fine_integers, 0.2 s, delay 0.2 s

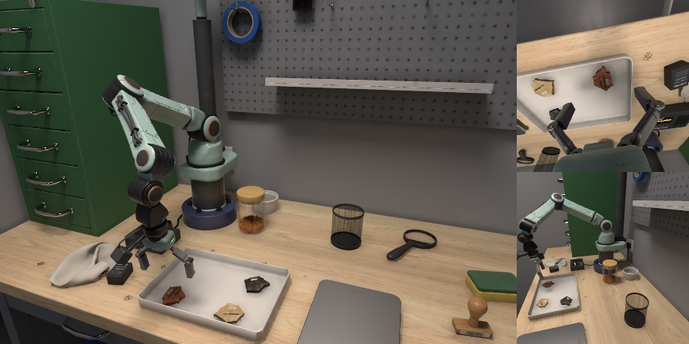R 113 -368 80, -2 17 -99, -99 -11 0, 92. Camera 518 -853 530, -36 86 -36, 93 37 -2
11305,-36784,8029,-22473,20196,1974,9194

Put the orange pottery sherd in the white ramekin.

11387,-35794,3416,-22480,20185,1975,5812
